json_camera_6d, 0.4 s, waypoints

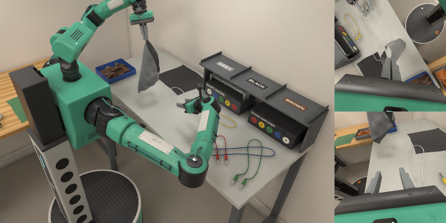R 80 -44 1468, -56 -11 82, 78 -39 48, 46. L -109 -375 1463, 16 87 46, -98 9 18, 2. Base. Camera 1891, 0 -77 -64
{"right": {"position": [0.080, -0.044, 1.468], "rotation": [-0.264, -0.916, -0.303, 0.785, -0.386, 0.484], "gripper": 0.046}, "left": {"position": [-0.109, -0.375, 1.463], "rotation": [-0.120, 0.485, -0.866, -0.979, 0.087, 0.185], "gripper": 0.002}, "base": [0.000, 0.000, 0.000]}

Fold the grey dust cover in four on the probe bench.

{"right": {"position": [0.068, -0.051, 1.479], "rotation": [-0.218, -0.904, -0.368, 0.784, -0.387, 0.486], "gripper": 0.046}, "left": {"position": [-0.110, -0.377, 1.464], "rotation": [-0.374, 0.490, -0.787, -0.913, -0.044, 0.406], "gripper": 0.000}, "base": [0.000, 0.000, -0.001]}
